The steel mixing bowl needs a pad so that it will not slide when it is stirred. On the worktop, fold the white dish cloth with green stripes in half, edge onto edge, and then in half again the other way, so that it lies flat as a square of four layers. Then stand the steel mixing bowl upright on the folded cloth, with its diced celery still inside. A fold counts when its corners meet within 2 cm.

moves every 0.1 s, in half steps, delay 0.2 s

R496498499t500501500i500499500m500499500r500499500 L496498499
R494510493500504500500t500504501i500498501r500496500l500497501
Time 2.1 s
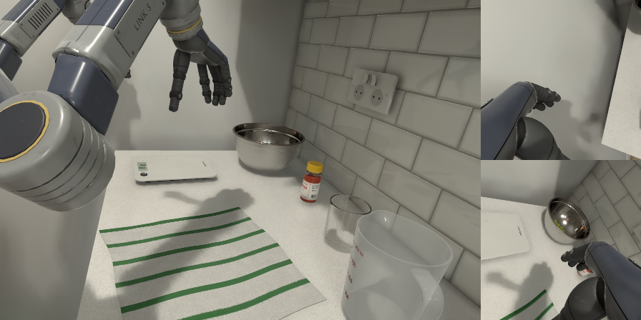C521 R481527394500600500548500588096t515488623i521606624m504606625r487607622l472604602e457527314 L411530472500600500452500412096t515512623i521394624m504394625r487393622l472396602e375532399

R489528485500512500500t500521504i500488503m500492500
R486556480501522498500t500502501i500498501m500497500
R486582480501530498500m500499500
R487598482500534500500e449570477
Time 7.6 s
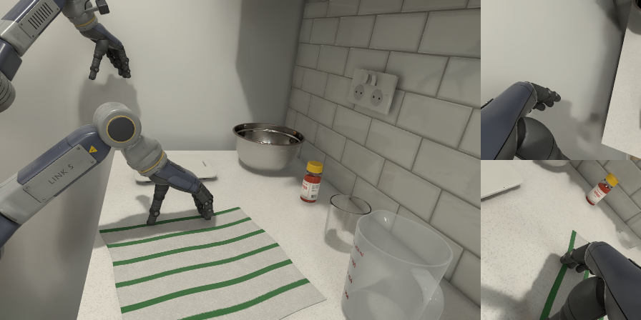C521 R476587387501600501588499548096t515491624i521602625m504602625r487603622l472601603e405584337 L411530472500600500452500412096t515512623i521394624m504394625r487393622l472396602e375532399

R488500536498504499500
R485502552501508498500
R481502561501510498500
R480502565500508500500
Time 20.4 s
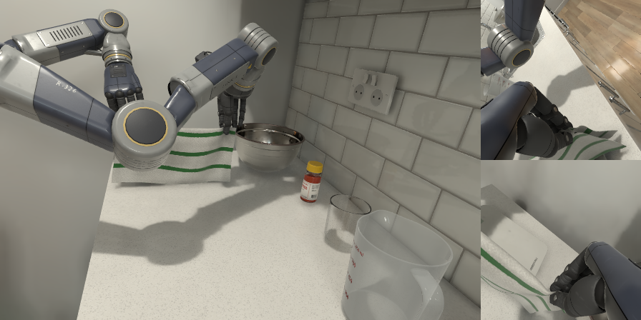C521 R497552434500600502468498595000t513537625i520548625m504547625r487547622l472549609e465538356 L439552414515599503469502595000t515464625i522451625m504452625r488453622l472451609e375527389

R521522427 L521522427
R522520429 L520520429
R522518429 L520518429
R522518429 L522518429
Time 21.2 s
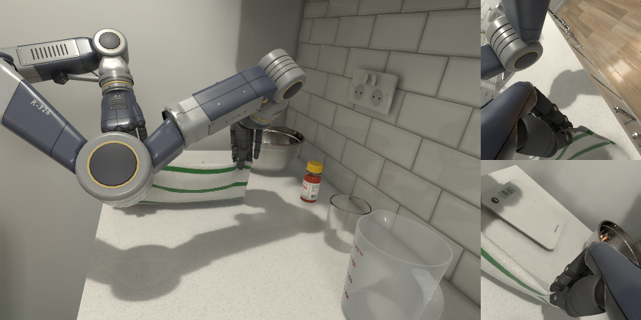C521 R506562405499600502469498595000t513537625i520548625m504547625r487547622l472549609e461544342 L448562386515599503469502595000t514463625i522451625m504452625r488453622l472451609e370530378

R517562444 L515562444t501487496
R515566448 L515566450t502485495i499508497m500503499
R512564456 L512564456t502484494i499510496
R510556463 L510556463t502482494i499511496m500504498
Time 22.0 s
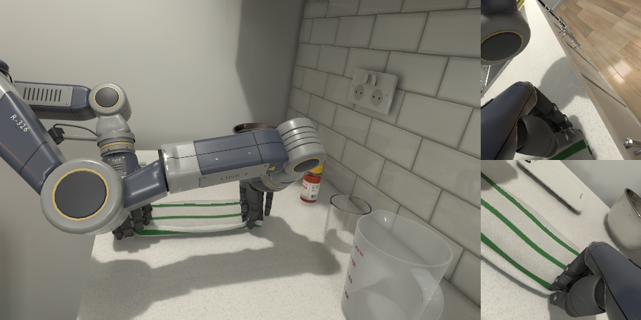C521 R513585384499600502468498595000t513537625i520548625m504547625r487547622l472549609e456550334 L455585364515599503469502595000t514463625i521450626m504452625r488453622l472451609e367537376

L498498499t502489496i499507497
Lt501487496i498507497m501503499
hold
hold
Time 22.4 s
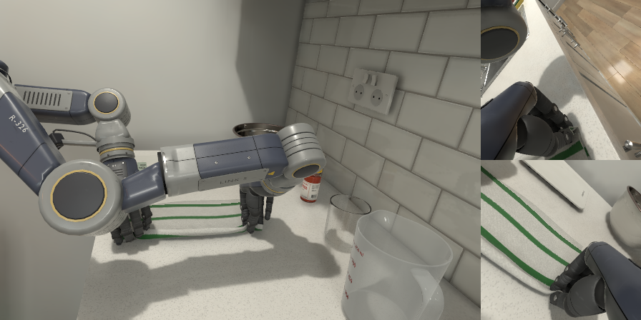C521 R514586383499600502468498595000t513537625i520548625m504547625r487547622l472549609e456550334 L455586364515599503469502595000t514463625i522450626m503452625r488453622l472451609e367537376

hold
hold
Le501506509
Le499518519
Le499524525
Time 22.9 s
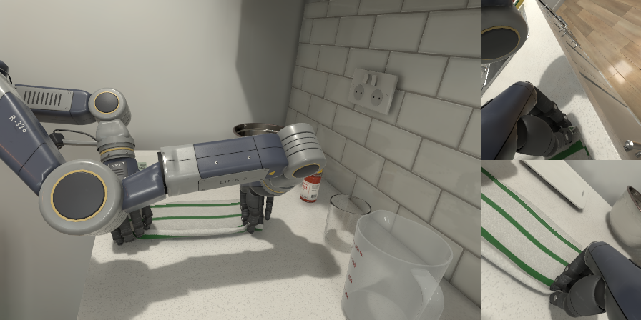C521 R514586383499600502468498595000t513537625i520548625m504547625r487547622l472549609e456550334 L456586363516599503469502595000t514462625i521449626m504452626r488453622l472451609e367538377

Le500522528
Le501520530
Le501518532
Le501516532
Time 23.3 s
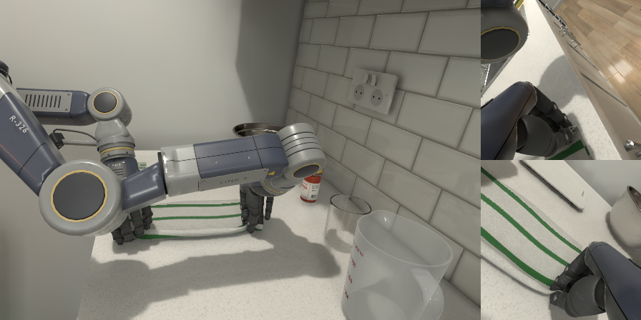C521 R514586383499600502468498595000t513537625i520548625m504547625r487547622l472549609e456551334 L456586364516599503469502595000t514462625i521449626m504452626r488453622l472451609e367543382

Le503514533
Le503510533
Le503508533
Le504506536
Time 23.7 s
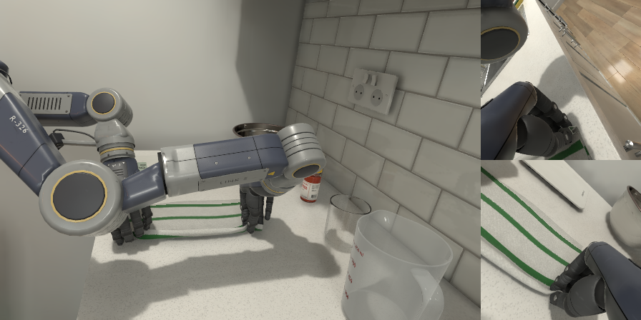C521 R514586383499600502468498595000t513537625i520548625m504547625r487547622l472549609e456551334 L455586363516599503469502595000t514462625i521449626m504452626r488453622l472451609e367547389

Le504504536
Le504500534
Le504498534
Le504494534
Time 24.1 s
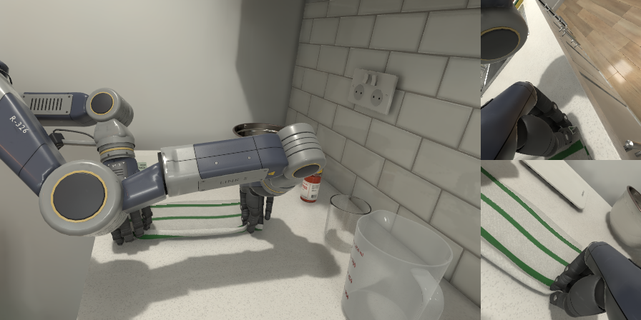C521 R514586383499600502468498595000t513537625i520548625m504547625r487547622l472549609e456551334 L455586363516599503469502595000t514462625i521449626m504452626r488453622l472451609e368548395

Le504492534
Le506490534
L497498501e507488533
Le506486530
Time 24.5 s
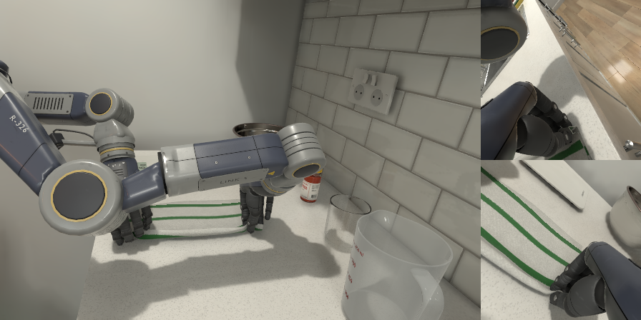C521 R514586383499600502468498595000t513537625i520548625m504547625r487547622l472549609e456551334 L455586363516599503469502595000t514462625i521449626m504452626r488453622l472451609e369548404

Le506484530
Le507482528
Rt503521492i500490496m500497498r500501500l500501500 L496498499t502489497i499507498m500502499r500499500l500499500e506482524
R500496496t502509496i501501500m500507500r499509501l498508501 L498498495t501498498i500498500m500493500r499492501l498492501e505486508
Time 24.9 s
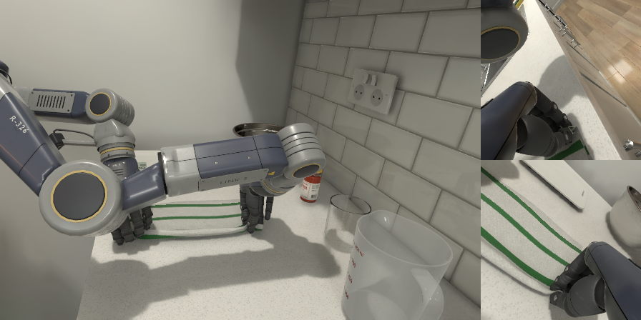C521 R514586383499600502468498595000t513537625i520548625m504547625r487547622l472549609e456551334 L455586364515599503469502595000t514462625i521449626m504452626r488453622l472451609e369546409

R502496490t502491499i501516502m500515501r499519501l498521502 L499496491t501512499i500484501m500481501r499482501l498480501e506488496
R501494485t501481499i500524501m500525501r499525500l499524500 L501494485t501520499i500477500m500479500r499474500l500476500
R502494484t501479500i500522500m500518500r501519499l502519499 L502494484t500519500i499480499m500486499r501483499
R503494480t500488500i500514498m500513499r501511499 L503496482t500510500i500489499m500489499r501491499l501491499
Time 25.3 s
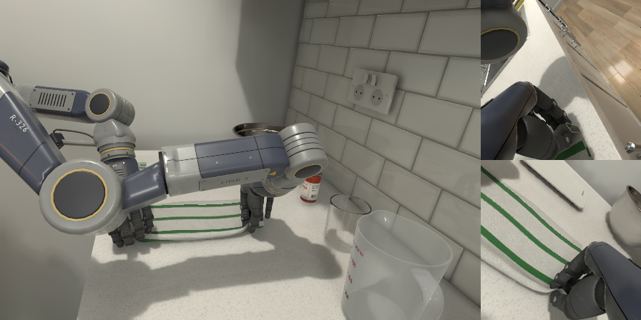C521 R514586382499600502468498595008t515534624i521557627m504558625r486561623l470564611e456550333 L456586362515599503469502595013t515468624i521440626m504439626r487440623l470437611e370543412

R504496478i500506499m500506500l501504499 L503498480r501495499l501495499
R504500478m500503500 L504500478
R503504480l500501500 L504502478
R502506484 L501506481
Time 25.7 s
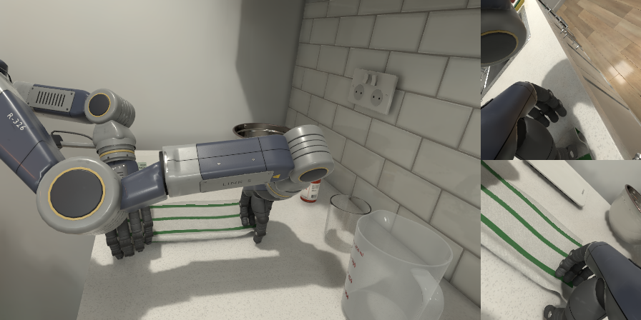C521 R516585377499600502468498595043t515518624i521575625m504576625r487576622l472577609e456549332 L458585358515599503469502595042t515482624i521425625m504424625r488424621l472423609e372540408

R500506487 L500506487
R499504491 L499504491
R498502493 L498504493
R501502492 L498504493
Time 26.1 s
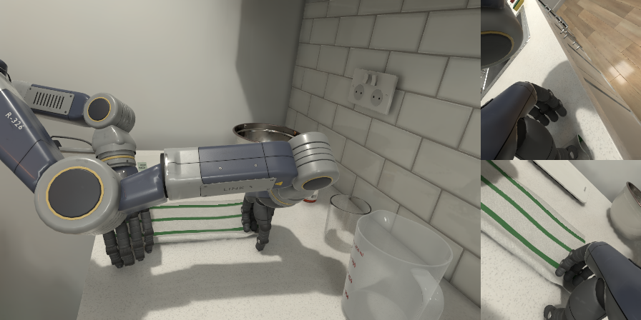C521 R516587374499600502468498595043t515518624i521576625m504576625r487576622l472578609e456548331 L458586355515599503469502595043t515483624i521425625m504424625r488424621l472422609e373539405

R502498490 L498500493
R501490492 L498492493
R500474494e507484492 L498478493
R498454495 L498456495
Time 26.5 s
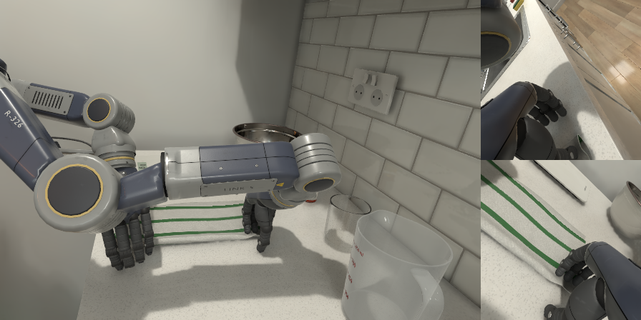C521 R517586372499600502468498595043t515518624i521576625m504576625r487576622l472578609e457548331 L459586353515599503469502595043t515483624i521425625m504424625r488424621l472422609e373537403

R493444495500506500500 L494438498498498499500
R490444498500526500500 L485430507497490501500
R485452501500546500500 L476428519495482502500
R471462504500554500500 L465432532495478502500
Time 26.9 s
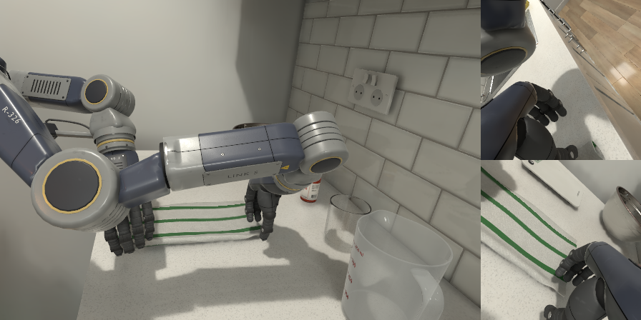C521 R517577372499600502472498596043t515518624i521576625m504576625r487576622l472578609e457545329 L459576353515599502468503595043t515482624i521425625m504424625r488424621l472422609e374535404

R460470509500558500500 L455438541494476504500
R453478512500558500500e448550480 L449444545494476504500
R448486513500558500500e447548487 L446448548492478504500
R448494514500558500500e448550497 L444452552492478504500
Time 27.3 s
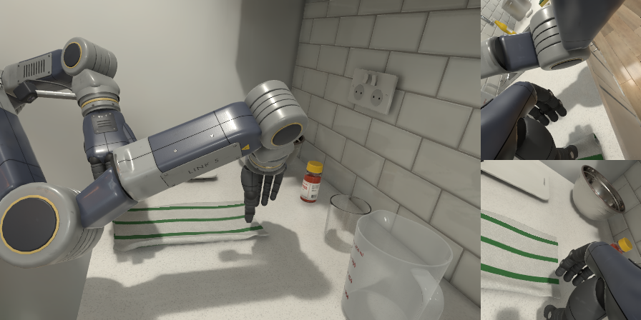C521 R511570373501600501514499599043t515518624i521576625m504576625r487576622l472578609e449554324 L451562360513599501452506588043t515482624i521425625m504424625r488424621l472422609e371540415

R448498514502558501500e449550504 L443456555494478504500
R448502514502558501500 L441460555495478502500
R449508515500558500500e452550536 L440464557493476502500e470518544
R449512515499558502500e453550546 L440468557492476504500
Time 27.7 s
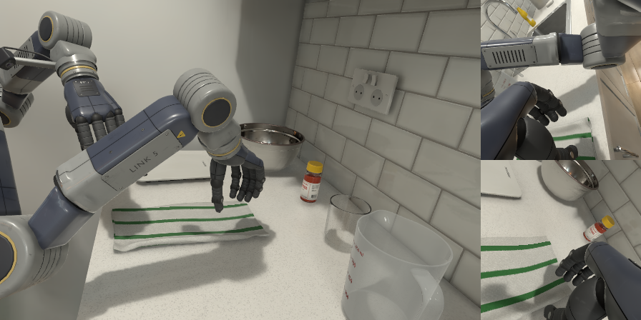C521 R499569377501600501559498581043t515518624i521576625m504576625r487576622l472578609e434567323 L438551373512599497436510576043t515482624i521425625m504424625r488424621l472422609e364548429

R450516513499558502500 L440474558492478504500
R453520512500558500500 L437478560493478502500
R457522512500554500500 L438484558496480500500
R464522510500542500500 L444494552496484500500
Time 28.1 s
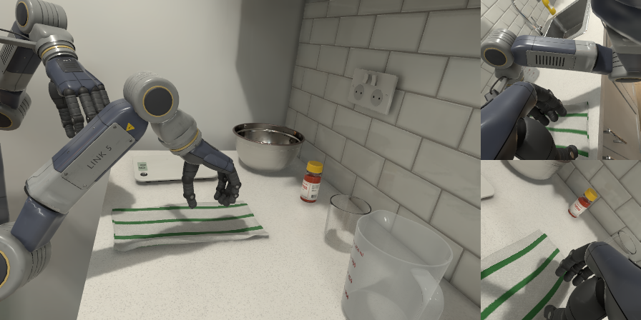C521 R490572380501600501585498552043t515518624i521576625m504576625r487576622l472578609e426575331 L427545385512599493425513565043t515482624i521425625m504424625r488424621l472422609e358551435

R474522507498526499500 L457504541497490501500
R482520504497512501500 L468512529499496502500
R489514502 L478514518
hold
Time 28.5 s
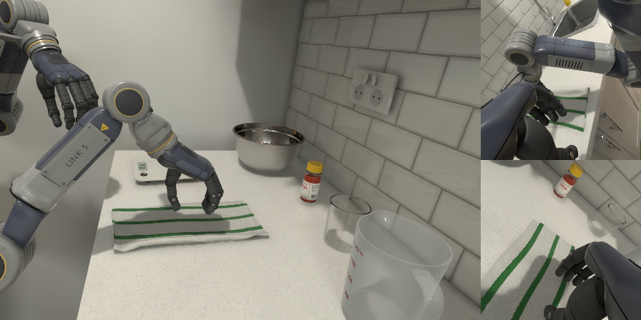C521 R483578382502600500596498527043t515518624i521576625m504576625r487576622l472578609e416582338 L416545396512599492418515556043t515482624i521425625m504424625r488424621l472422609e349558441

R496500499
hold
hold
R497504501500498500500
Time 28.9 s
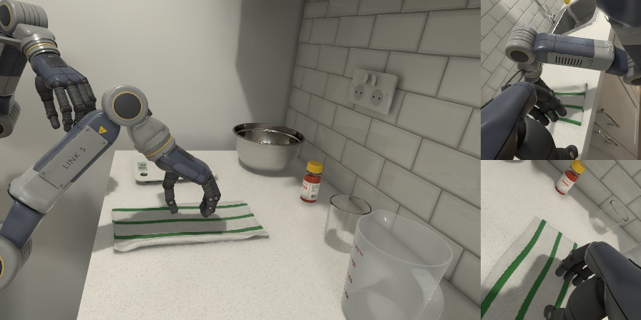C521 R482579382501600500596499526043t515518624i521576625m504576625r487576622l472578609e415582339 L415546397512599492418514556043t515482624i521425625m504424625r488424621l472422609e347559441

R494518504501496498500
R492526505503494499500
R492526504
R495524502
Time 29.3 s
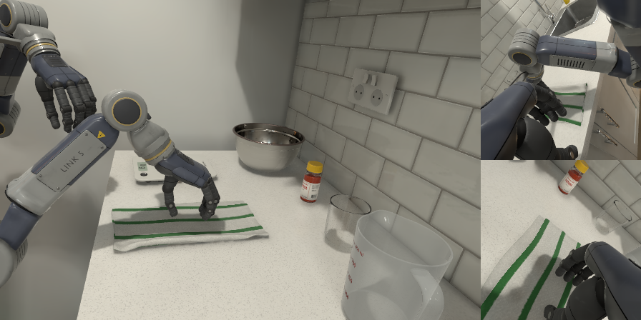C521 R482581383502600500596498528043t515518624i521576625m504576625r487576622l472578609e412583340 L415546397512599492418514556043t515482624i521425625m504424625r488424621l472422609e348559441

R496518500
hold
hold
R498500499
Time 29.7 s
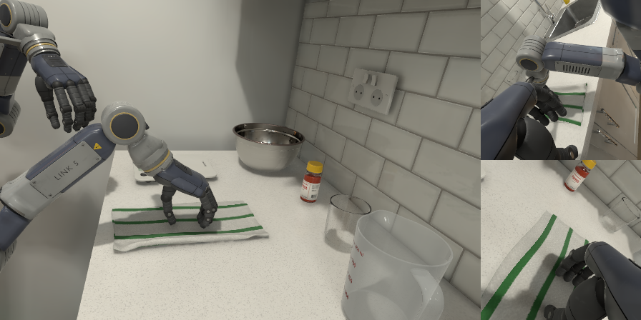C521 R481586383501600501596498530043t515518624i521576625m504576625r487576622l472578609e405585343 L415546397512599492418514556043t515482624i521425625m504424625r488424621l472422609e348559441

hold
R496502499
hold
hold
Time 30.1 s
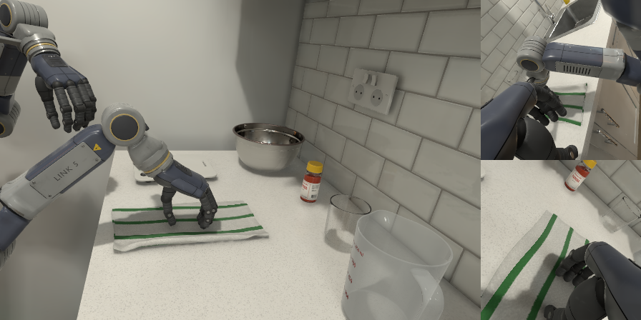C521 R481586383502600501596498530043t515518624i521576625m504576625r487576622l472578609e405585343 L415546397512599492418514556043t515482624i521425625m504424625r488424621l472422609e348559441

hold
R498502499
R498504499
R498506499
hold
R498504499t500499501 L498500499
hold
